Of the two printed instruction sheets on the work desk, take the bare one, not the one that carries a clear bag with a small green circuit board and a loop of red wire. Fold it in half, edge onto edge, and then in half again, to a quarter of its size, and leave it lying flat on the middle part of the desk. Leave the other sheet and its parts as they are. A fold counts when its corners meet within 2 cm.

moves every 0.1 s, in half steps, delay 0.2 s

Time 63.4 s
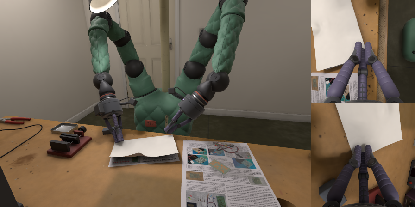C521 R462586384529574439531433433009e435480484 L508581391429571494492500600008e577470443

R579482479512458508500
R588488478512454508511
R593488478513452511500
R590486479511450510504
R590488479512450513500
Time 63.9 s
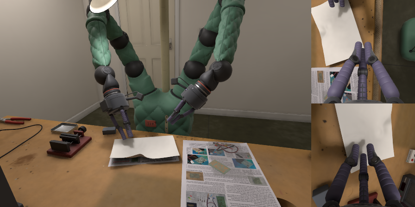C521 R471581381535578448544437436018e435473473 L511574394430571494492500600008e579467450

R576490482511456510500
R551492488
hold
hold
hold
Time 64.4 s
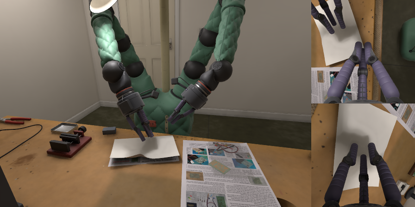C521 R489580377543585468568447450024e443475463 L511574394429571494492500600008e579466451

hold
R495494485500514500496 L501496503491512497500
R490492469502530501492 L503494503480524495503
R484490454502544501500 L503492503473536493500
R482490449501550503488 L505490504471540492500
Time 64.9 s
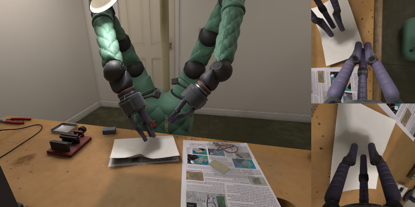C521 R490579376542585468568447449024e444475463 L511574394430571495494502600008e579466451

R480490448501552503500 L504490506469542491500
R480492448501552503495 L504490506469542491504
R480492448501552503500 L504490506468542493500
R482494449501550503500 L505490504468540493500
R486506457500538500500 L505492504468540493500
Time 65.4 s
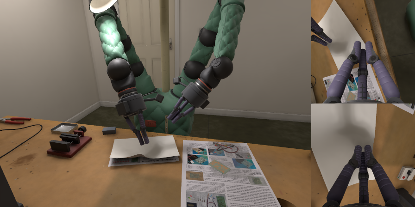C521 R486578366529586458549449429008e447476460 L512573394433574499521521595012e579466451

R491518465 L505492504469540491500
R494526475500510500500 L505492504469542491503
R497530480 L504490506469542491500
R499532485 L504490506469542491500
R500532489 L504490506469542491500
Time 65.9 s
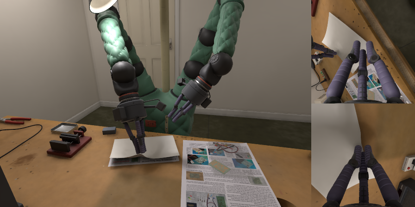C521 R484581358520587454534450420008e450479456 L513572394436577501547538580015e578465452

R500526494 L505490504469540491500
R498518495 L505490504469540491500
R498510499498502499500 L505490504469540491503
R494504504500506500500 L505492504469542491500
R486500516500520500500 L505492504469542491500
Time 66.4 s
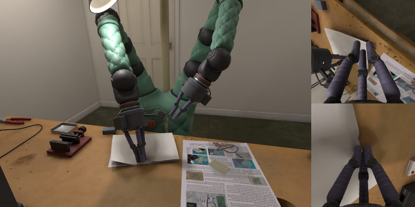C521 R484586355520587454534450420008e450483452 L514571395441581501567548557015e578464455

R477500528500534500500 L505492504469542491504
R472500539500544500500 L505490504468540493500
R471500547500550500500 L505490504468540493500
R469500551500552500500 L505490504469540491500
R470500555500552500500 L505490504469542491500
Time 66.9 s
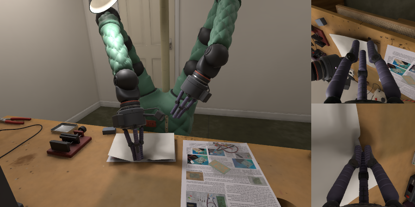C521 R482587358513586451522450416008e450482454 L515570395446584500581552525019e578463457

R471500560499554502500 L505490504469542491503
R472500562499552502500 L505490504469542491500
R476500563499552502500 L505492504469540491500
R479500560500546500500 L503492503469540491500
R486500546502534501500 L503490503468540493500
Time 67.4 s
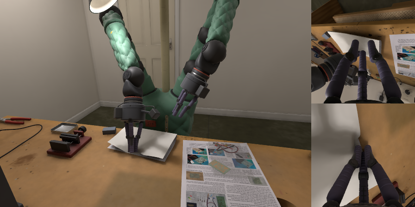C521 R476587369494586450490449414008e452479462 L517568396450587497586549487022e578462460

R492500529 L504488501468542493500
Re504506506 L506490502469542491503
L506490502469542491500
L505490504469540491500
L505490504469540491504
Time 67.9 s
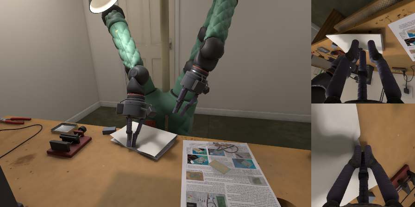C521 R474587375485586452475450417008e454478466 L517567396453588492581540458022e578461463

R499500504500500500500 L503490503469540491500
L503490503467542491500
L503490503468542493500
L505490504468542493500
L505490504468540493500
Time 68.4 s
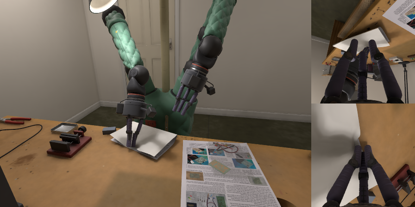C521 R473587376485586452475450417008e454479467 L519566396455588486566522428026e579460467

L505490504469540491503
L503490503469540491500
L503490503471540492500
L501492503479528495500
L501494503486516497500
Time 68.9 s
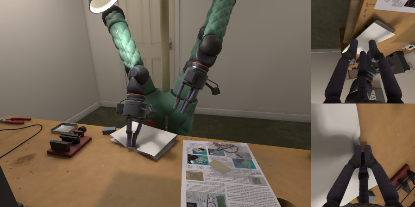C521 R473587376485586452475450417008e454479467 L520564396455587480543502410026e580460471

L499496502494506498500
hold
hold
hold
L499496502
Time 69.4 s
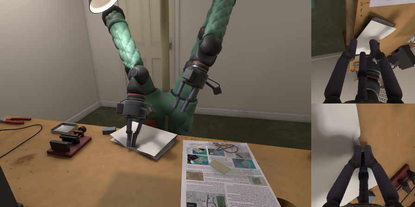C521 R473587376485586452475450417008e454479467 L520564396455586478534494406029e581460473

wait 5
L499496504
hold
hold
L499498502
L497500501496502499500
L496504499492504499500
L495510496484506497500
L494516494477508494500
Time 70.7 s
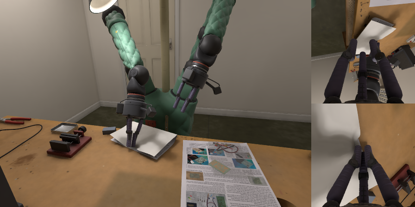C521 R473587376485586452475450417008e454479467 L520564397455586477534493406029e581460473

L493520491469512491500
L489520490462516489500
L487520489453518488500
L486518493450520487500
L482514496445522487500
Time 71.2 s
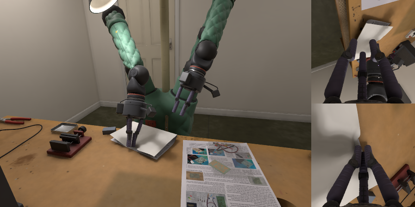C521 R473587376485586452475450417008e454479467 L519568394457583465526475407029e580460472

L480508502441524486500
L476502507440524485500e492514499
L476496513440524485500e490518499
L474490519440522485500e490518503
L475484523441522486500e489518500
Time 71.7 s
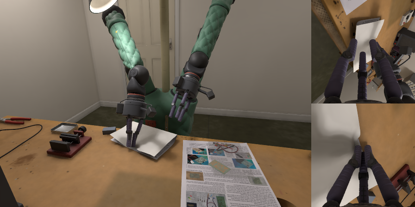C521 R473587376485586452475450417008e454479467 L515571394457570443509440420029e579461472

L475482529445520489500e490518499
L479478531450518491500e490520499
L480478531456514493500
L483478530462512493500
L486480527470510496500
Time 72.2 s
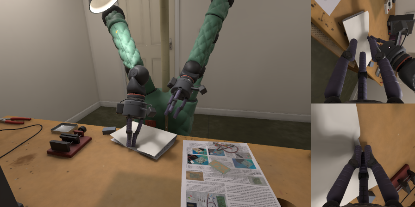C521 R473587376485586452475450417008e454479467 L511568398453549427493415448029e577465472

L490484522478508496500
L493488514485504499500
hold
hold
hold
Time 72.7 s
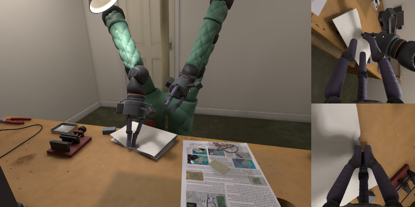C521 R473587376485586452475450417008e454479467 L509565402450538422488408463029e576467473

hold
R499482502 L477518524490508505500e482530479
R499468502 L457536544480516508500e464554451
R499466502e498494518 L456536546480516510500e463554449
R499474502e501506522 L472520532e474536459
Re503518522
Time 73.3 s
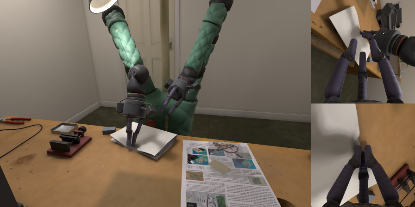C521 R473585376485586452475450417008e454478467 L506567404447533422488406468029e574470470

Re505528521
Re505530521
Re505530521
Re505530523
Re507536522
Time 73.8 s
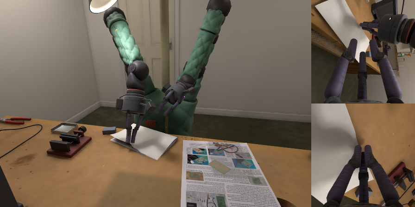C521 R473583376485586452475450417008e454481472 L502570408443526422490404475029e571474465

Re507536524
Re508542524
Re508542524
Re508542524
Re509542522
